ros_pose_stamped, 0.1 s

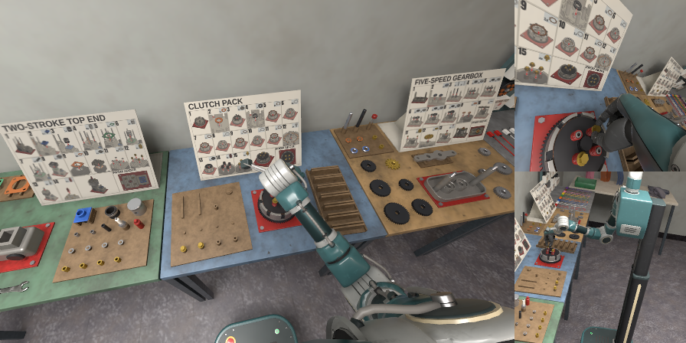R 504 -179 904, 1 0 -100, 77 -63 1, 3, tips 15 33 125, 16 59 126, 6 43 74, -10 41 66, -22 39 60. Base. Head -11 53. Camera 126 -17 1527, 59 -11 -80, -19 -98 0
pose: {position: {x: 0.5044, y: -0.1790, z: 0.9040}, orientation: {x: 0.904, y: 0.427, z: 0.001, w: 0.003}}
gripper: {position: 0.0030}
thumb: {thumb_x: 0.0148, thumb_y: 0.0334, thumb_z: 0.1249}
index: {index_x: 0.0156, index_y: 0.0594, index_z: 0.1260}
middle: {middle_x: 0.0060, middle_y: 0.0434, middle_z: 0.0741}
ring: {ring_x: -0.0096, ring_y: 0.0405, ring_z: 0.0659}
little: {little_x: -0.0215, little_y: 0.0386, little_z: 0.0596}
base: {forward: 0.0000, left: 0.0000, turn_left: 0.000}
head: {pan: -0.192, tilt: 0.924}

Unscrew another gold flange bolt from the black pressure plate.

pose: {position: {x: 0.5038, y: -0.1796, z: 0.9044}, orientation: {x: 0.879, y: 0.476, z: 0.000, w: 0.004}}
gripper: {position: 0.0003}
thumb: {thumb_x: 0.0148, thumb_y: 0.0374, thumb_z: 0.1248}
index: {index_x: 0.0161, index_y: 0.0546, index_z: 0.1259}
middle: {middle_x: 0.0059, middle_y: 0.0435, middle_z: 0.0738}
ring: {ring_x: -0.0096, ring_y: 0.0407, ring_z: 0.0659}
little: {little_x: -0.0213, little_y: 0.0386, little_z: 0.0596}
base: {forward: 0.0001, left: 0.0000, turn_left: 0.000}
